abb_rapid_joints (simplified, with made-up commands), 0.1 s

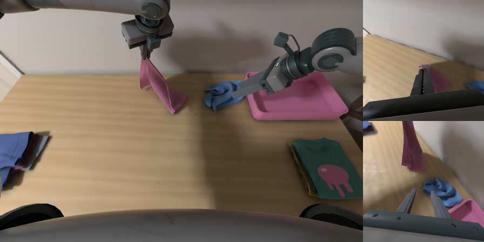R joints 90 67 -93 131 82 -52 12, 532 -208 938, 32 48 -81, 81 -58 -2, 50. L joints 104 25 -96 115 73 -100 117, 627 126 1015, 46 27 -84, 50 -86 0, 3. Torso joints 650. Base. Head 0 57. Camera 125 -1 1361, 54 0 -84, 0 -100 0
T_ROB_R: MoveAbsJ [90.4,66.8,-93.2,131.0,82.1,-52.5,12.4], v10, fine, tool0;
T_ROB_R: g_MoveTo 49.8;
T_ROB_L: MoveAbsJ [104.0,25.2,-95.9,114.5,72.7,-100.3,116.9], v10, fine, tool0;
T_ROB_L: g_MoveTo 3.0;
Set_torso [649.7];
Set_base [0.0,0.0,0.0];
Set_head [0.1,56.9];

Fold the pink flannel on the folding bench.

T_ROB_R: MoveAbsJ [90.5,66.8,-93.2,131.0,82.2,-52.6,12.4], v20, fine, tool0;
T_ROB_L: MoveAbsJ [109.2,24.4,-99.0,115.6,76.3,-100.2,121.0], v300, fine, tool0;
T_ROB_L: g_MoveTo 1.4;
Set_torso [648.5];
Set_base [-0.2,-0.1,0.0];
